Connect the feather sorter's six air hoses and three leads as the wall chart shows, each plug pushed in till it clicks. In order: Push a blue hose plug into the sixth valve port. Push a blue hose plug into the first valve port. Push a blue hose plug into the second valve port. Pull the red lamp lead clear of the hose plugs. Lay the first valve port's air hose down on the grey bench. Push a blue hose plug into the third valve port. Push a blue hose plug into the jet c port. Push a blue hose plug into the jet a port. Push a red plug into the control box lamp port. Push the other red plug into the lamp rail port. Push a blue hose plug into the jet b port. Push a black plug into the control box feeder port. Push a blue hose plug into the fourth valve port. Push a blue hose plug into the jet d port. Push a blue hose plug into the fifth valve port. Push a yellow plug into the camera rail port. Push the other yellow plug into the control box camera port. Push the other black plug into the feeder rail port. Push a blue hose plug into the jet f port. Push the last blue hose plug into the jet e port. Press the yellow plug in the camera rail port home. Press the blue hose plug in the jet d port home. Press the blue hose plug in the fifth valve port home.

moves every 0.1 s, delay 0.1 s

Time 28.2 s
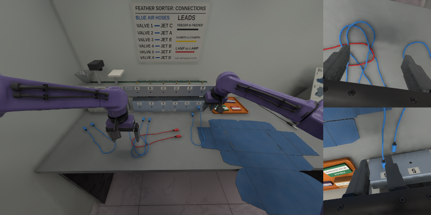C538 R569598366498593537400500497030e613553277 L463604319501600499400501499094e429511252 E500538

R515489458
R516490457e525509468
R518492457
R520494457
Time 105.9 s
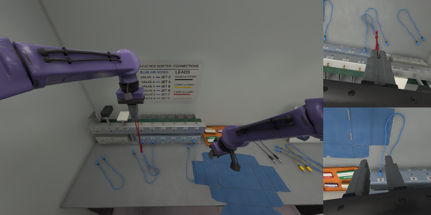C538 R572639319496599516402499480030e579516262 L473582331501599490400501499003e436515261 E500538

hold
hold
hold
hold
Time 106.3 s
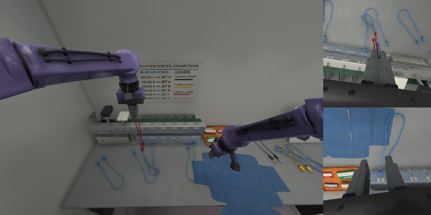C538 R572639319496599516402499480030e579516262 L473582331501599490400501499003e436515261 E500538

hold
hold
hold
hold
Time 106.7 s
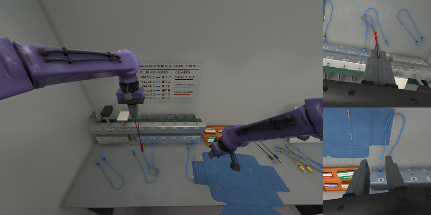C538 R572639319496599516402499480030e579516262 L473582331501599490400501499003e436515261 E500538

hold
hold
hold
hold
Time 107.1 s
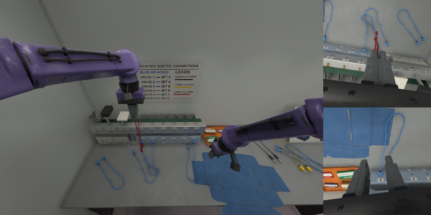C538 R572639319496599516402499480030e579516262 L473582331501599490400501499003e436515261 E500538

hold
hold
hold
hold
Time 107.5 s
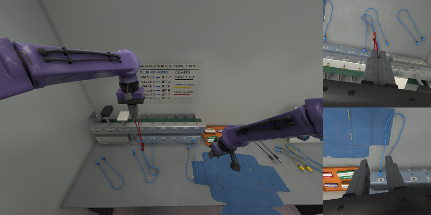C538 R572639319496599516402499480030e579516262 L473582331501599490400501499003e436515261 E500538

hold
hold
hold
hold
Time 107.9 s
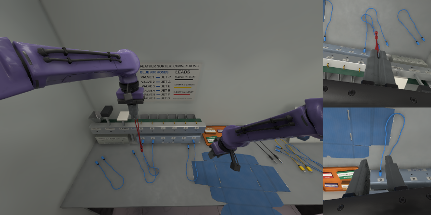C538 R572639319496599516402499480030e579516262 L473582331501599490400501499003e436515261 E500538

hold
hold
hold
hold
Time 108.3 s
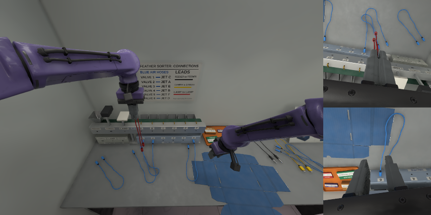C538 R572639319496599516402499480030e579516262 L473582331501599490400501499003e436515261 E500538

hold
hold
hold
hold
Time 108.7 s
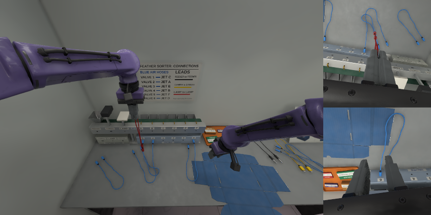C538 R572639319496599516402499480030e579516262 L473582331501599490400501499003e436515261 E500538

hold
hold
hold
hold
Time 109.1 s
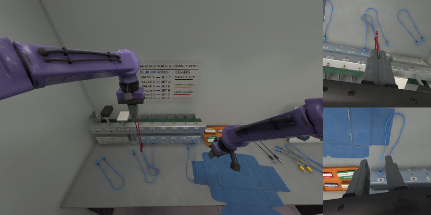C538 R572639319496599516402499480030e579516262 L473582331501599490400501499003e436515261 E500538

hold
hold
hold
hold
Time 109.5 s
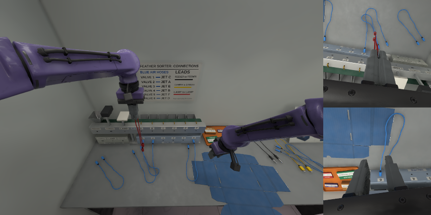C538 R572639319496599516402499480030e579516262 L473582331501599490400501499003e436515261 E500538

hold
hold
hold
hold
